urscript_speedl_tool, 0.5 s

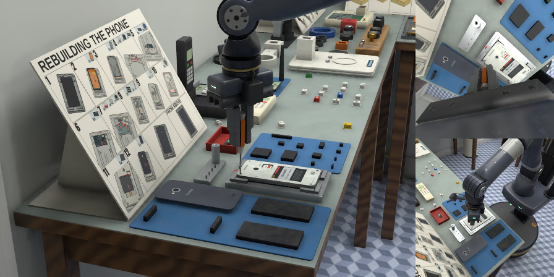R 51 444 1041, 0 100 0, 83 0 56, 14. Base. Camera 537, -1 39 92, 100 2 0

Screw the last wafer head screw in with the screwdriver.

speedl(in_tool([0.000, 0.003, -0.002, 0.00, 0.00, 2.10]), a=5)
rq_move(254)
set_base([0.000, 0.000, 0.000])
